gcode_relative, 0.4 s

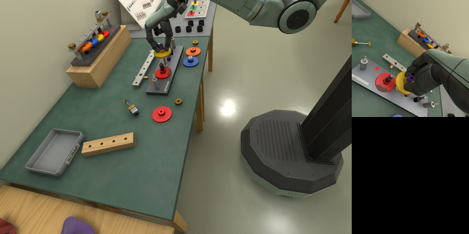R 695 41 936, 6 0 -100, 100 -2 6, 14, tips 19 38 149, 31 71 151, 8 70 150, -14 52 67. Base. Camera 450 665 1310, 24 -58 -78, -97 -20 -15

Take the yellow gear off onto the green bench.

G91 G1 X-14.5 Y4.3 Z1.3 A0.0 B0.0 C0.0 S0.4
